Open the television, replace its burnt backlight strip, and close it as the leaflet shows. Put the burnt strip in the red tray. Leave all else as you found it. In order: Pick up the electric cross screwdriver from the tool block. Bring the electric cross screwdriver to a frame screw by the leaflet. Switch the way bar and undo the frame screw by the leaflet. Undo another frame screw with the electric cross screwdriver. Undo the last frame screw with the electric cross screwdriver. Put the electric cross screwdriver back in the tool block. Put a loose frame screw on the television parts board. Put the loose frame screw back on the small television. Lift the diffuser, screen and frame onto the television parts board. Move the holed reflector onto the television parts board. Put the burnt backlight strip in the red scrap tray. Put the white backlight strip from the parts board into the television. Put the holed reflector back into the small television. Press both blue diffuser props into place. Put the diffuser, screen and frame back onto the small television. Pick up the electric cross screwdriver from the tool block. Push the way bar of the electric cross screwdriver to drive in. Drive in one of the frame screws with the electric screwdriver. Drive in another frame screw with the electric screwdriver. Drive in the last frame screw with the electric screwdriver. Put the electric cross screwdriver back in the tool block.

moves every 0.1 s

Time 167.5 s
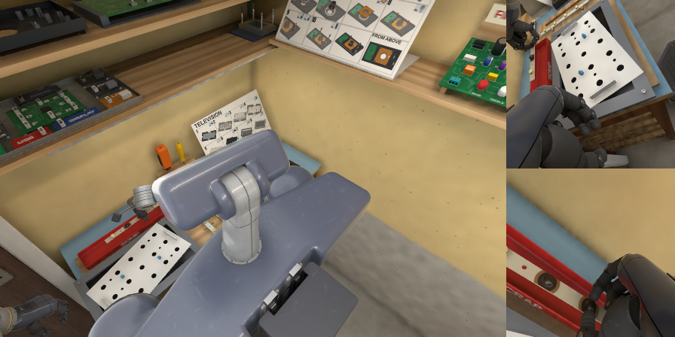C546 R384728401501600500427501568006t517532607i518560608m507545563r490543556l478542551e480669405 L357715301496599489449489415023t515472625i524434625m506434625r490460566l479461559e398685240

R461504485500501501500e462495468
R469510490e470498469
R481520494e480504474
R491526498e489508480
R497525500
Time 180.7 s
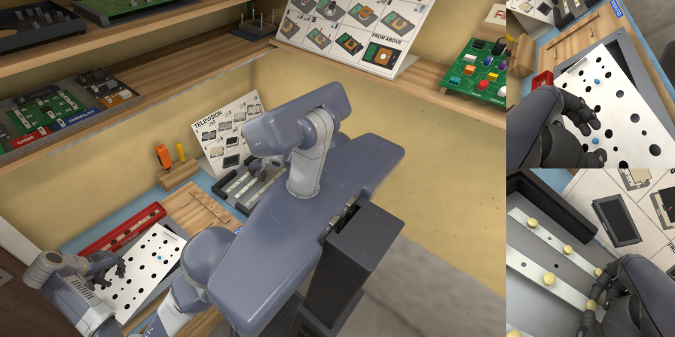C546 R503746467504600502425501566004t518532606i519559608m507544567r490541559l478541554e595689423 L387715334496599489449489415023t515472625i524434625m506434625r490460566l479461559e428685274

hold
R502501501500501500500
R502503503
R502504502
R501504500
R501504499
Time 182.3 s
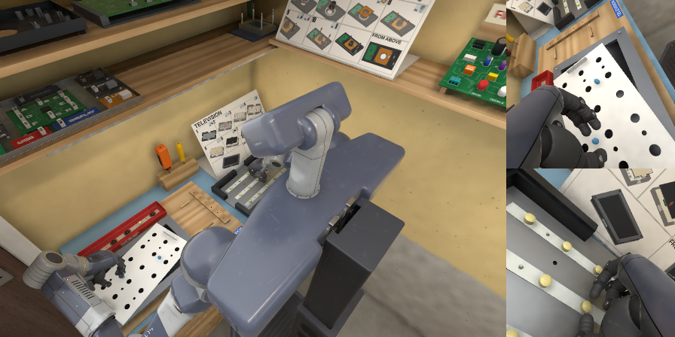C546 R503746468504600502426501567013t518526607i518565608m507544567r490541560l478541554e595689423 L387715335496599489449489415023t515472625i524434625m506434625r490460566l479461559e428685274

R501467500m500500506e503487510
R501470499r500500502l501499504e502489509
R501479499m500500503r500500502
R501489500r500500502
R500496500r500500502
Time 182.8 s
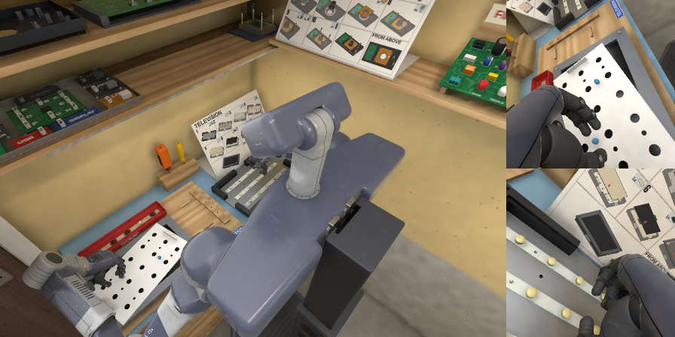C546 R503734468504600502426501567016t517525607i517568608m507544574r490541563l479539559e597684427 L387715334496599489449489415023t515472625i524434625m506434625r490460566l479461559e428685274

Rr500500502
hold
hold
Rr500499501
hold
R502500500
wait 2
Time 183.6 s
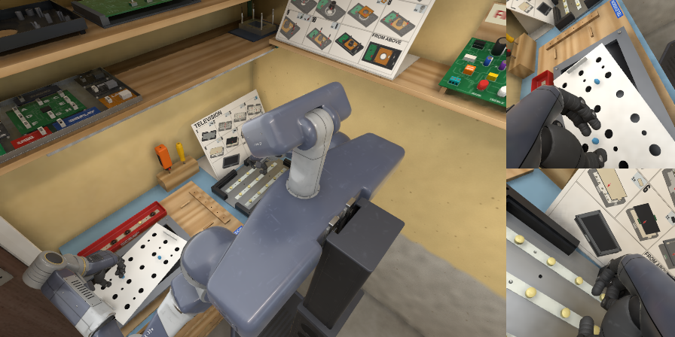C546 R503734468504600502426502567016t517525607i517568608m507544574r490540566l479539559e597684427 L387715334496599489449489415023t515472625i524434625m506434625r490460566l479461559e428685274

hold
Rt500500501i500501502m499500501
Rt501495509i500508511m499501512
Rt501481516i502522517m498514535
Rt500470515i502532513m499537546
Rt501469508i505527505m501557538
Rt499480501i506514500m502544517
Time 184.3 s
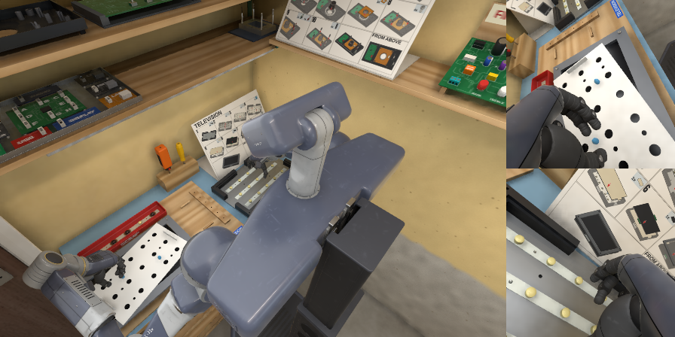C546 R503734468504600502426502567077t518497625i519601625m505576622r490540566l479539559e597684427 L387715334496599489449489415023t515472625i524434625m506434625r490460566l479461559e428685274

Rt498491498i505505499m502526502
Rm500512499
hold
Rt499499500
hold
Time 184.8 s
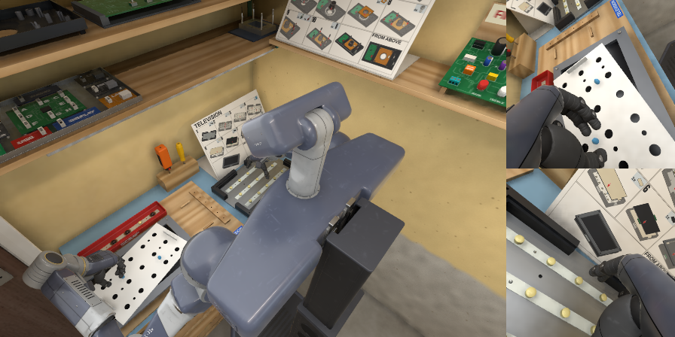C546 R503734468504600502426502567096t516488623i524604625m506606625r490540566l479539559e597684427 L387715334496599489449489415023t515472625i524434625m506434625r490460566l479461559e428685274

R499498498t499512502i500495501m500495500
R495493493500497500500t500517502i500488501m500488500
R488486487500492499500t500513501m500488500
R479479479500487499500t500510500m500488500
R470476472499482499500t500510500i500494499m500488500
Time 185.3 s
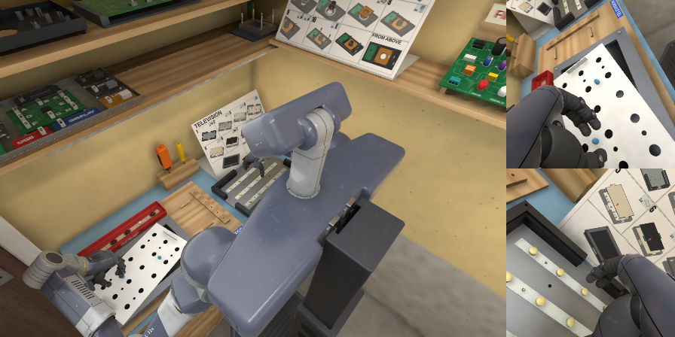C546 R498728463505600503419502558074t515504625i524592626m506593625r490540566l479539559e594682431 L387715334496599489449489415023t515472625i524434625m506434625r490460566l479461559e428685274

R462480464499478498500t500512500i500491500m500488500e474486530
R458487459500474498500t500511500i500490500m500488500e466486531
R455494456500472499500t500510500i500490500m500488500e459490528
R454497456499472499500t500509500i500489500m500488500e453492525
R454498456499472498500t500509500i500488500m500488500e447492521
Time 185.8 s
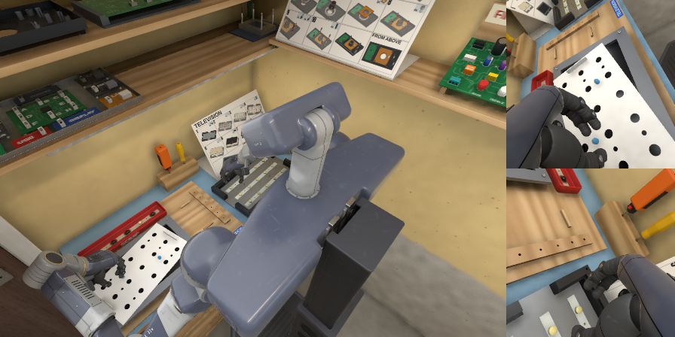C546 R474722441507600505401506514041t515520625i524578626m506574625r490540566l479539559e574675447 L387715334496599489449489415023t515472625i524434625m506434625r490460566l479461559e428685274

R454498456499472498500t500510500i500487500m500489500e442493516
R455499457499472499500t500506500m500495500e441492511
R456499457499472499500t500505500i500493500m500496500e440491506
R456499457499472499500t500503499i500497499m500498499e437492499
R455499457499472499500t501508498i499496499m500495499r500500498l500501498e436494491 L500500499t500499500i500501500
